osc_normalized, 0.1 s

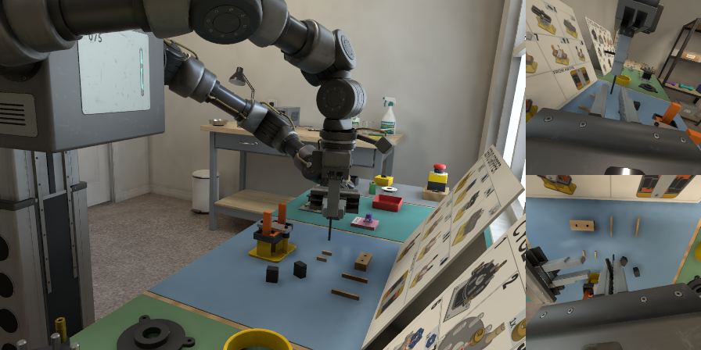R 582 30 138, 0 0 -100, 9 -100 0, 4. L 578 95 112, 9 -100 0, -100 -9 0, 21. Base. Camera 654 -676 361, -28 93 -23, 95 30 4

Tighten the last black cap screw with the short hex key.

[0.000, 0.000, 0.000, 0.000, 0.000, 0.000, 1.00, -0.004, 0.012, 0.002, 0.000, 0.000, 0.000, 0.63, 0.000, 0.000, 0.000]
